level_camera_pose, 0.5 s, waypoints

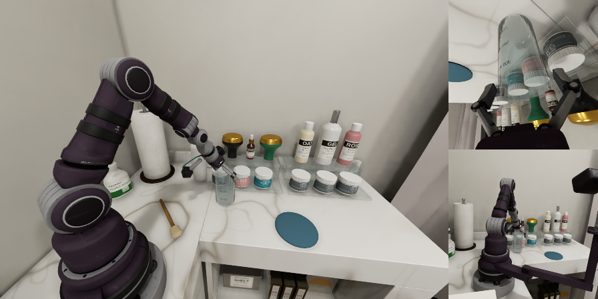R 5 306 443, 38 85 36, -69 0 72, 85. Camera 418, 0 44 90, 100 0 0
R501576361538585536431500572085

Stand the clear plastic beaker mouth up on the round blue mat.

R501577361538585536431500572045
